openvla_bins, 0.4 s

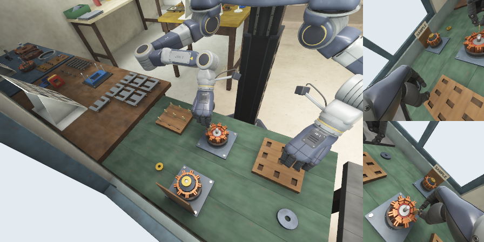R 106 13 649, 15 70 70, -30 71 -64, 0, tips 16 40 124, 16 53 126, 7 45 64, -10 43 58, -22 41 52. L 328 116 498, 17 61 77, 83 -51 22, 5, tips 15 -33 124, 16 -61 125, 7 -44 74, -10 -40 66, -22 -39 60. Base. Camera 1441, -17 -62 -77

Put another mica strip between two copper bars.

128 130 130 128 128 128 0 128 128 128 128 128 128 128 128 128 128 128 128 128 128 128 128 128 128 128 128 128 12 128 128 128 128 128 128 128 128 128 128 128 128 128 128 128 128 128 128
